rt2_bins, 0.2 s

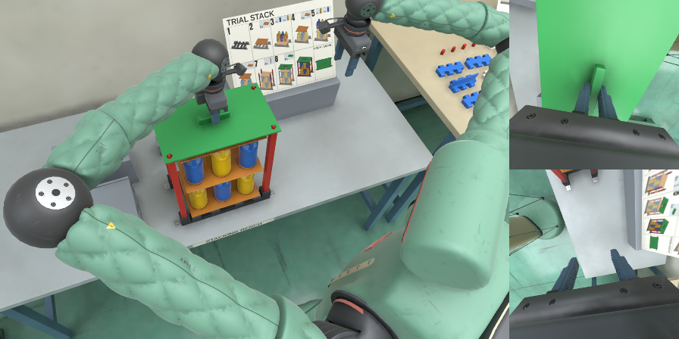R 545 -406 1201, 0 0 -100, 91 -42 0, 60. L 696 -35 1143, 0 0 -100, -91 42 0, 16. Base. Camera 149 414 1997, 34 -40 -85, -71 -70 4

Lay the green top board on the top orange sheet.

0 128 128 128 128 128 128 117 128 128 124 128 128 128 254 128 128 128
